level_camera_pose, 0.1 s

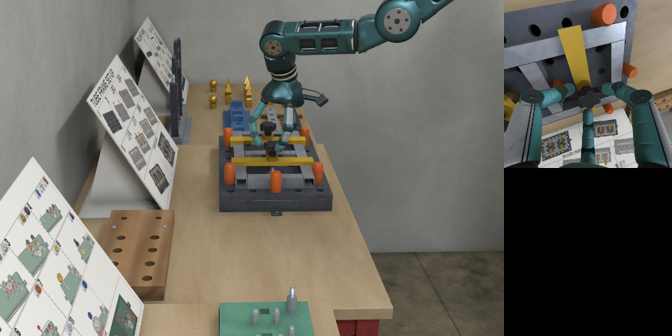R 55 524 1453, -18 95 -24, -59 -30 -75, 48, tips 0 -32 152, 28 16 153, -28 16 152. Base. Camera 599, 0 37 93, 100 -1 0
R514631613482595476441470425048t500500500i500500500m500500500 B500500500

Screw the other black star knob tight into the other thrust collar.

R514631613496595471487470405048t500501500
